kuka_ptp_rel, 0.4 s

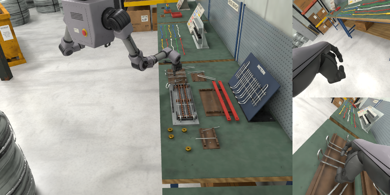R joints 20 -3 70 18 -59 -36, 574 -192 37, 0 0 -100, 86 52 0, 22, tips 15 21 108, 23 72 109, 5 43 74, -11 40 66, -27 37 59. L joints -11 34 119 8 -77 46, 420 439 192, 0 0 -100, -86 -50 0, 2, tips 15 -34 108, 22 -59 109, 5 -43 74, -11 -40 66, -27 -38 60. Torso joints 637. Base. Camera -871 -1316 955, 60 61 -52, 68 -73 -7

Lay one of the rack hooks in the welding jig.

R: PTP_REL {A1 0.80, A2 0.14, A3 -4.65, A4 1.05, A5 3.49, A6 -1.46}
R: GRIP(22.2)
L: GRIP(1.8)
